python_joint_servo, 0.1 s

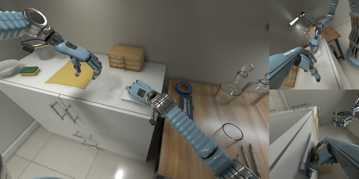R joints 36 17 -44 99 15 -44 -31, 559 122 17, 70 -14 -70, 26 96 6, 52, tips 15 34 127, 16 136 128, 7 69 67, -9 64 58, -22 62 52. L joints 78 94 -82 84 140 -67 -75, 474 361 151, -9 20 -98, -32 92 22, 57, tips 16 -52 128, 25 -126 128, 6 -126 128, -11 -127 123, -28 -129 106. Torso joints 397. Camera 122 23 496, 67 19 -72, 28 -96 0
right.servo_j([0.626, 0.295, -0.765, 1.733, 0.264, -0.764, -0.533])
right.gripper.move(0.052)
right.move_thumb(0.015, 0.034, 0.127)
right.move_index(0.016, 0.136, 0.128)
right.move_middle(0.007, 0.069, 0.067)
right.move_ring(-0.009, 0.064, 0.058)
right.move_little(-0.022, 0.062, 0.052)
left.servo_j([1.353, 1.643, -1.433, 1.472, 2.436, -1.172, -1.311])
left.gripper.move(0.057)
left.move_thumb(0.016, -0.052, 0.128)
left.move_index(0.025, -0.126, 0.128)
left.move_middle(0.006, -0.126, 0.128)
left.move_ring(-0.011, -0.127, 0.123)
left.move_little(-0.028, -0.129, 0.106)
torso.move(0.397)

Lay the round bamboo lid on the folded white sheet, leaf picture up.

right.servo_j([0.623, 0.296, -0.765, 1.732, 0.264, -0.760, -0.532])
right.gripper.move(0.054)
right.move_thumb(0.016, 0.034, 0.126)
right.move_index(0.016, 0.144, 0.128)
right.move_middle(0.007, 0.071, 0.077)
right.move_ring(-0.009, 0.063, 0.067)
right.move_little(-0.020, 0.059, 0.060)
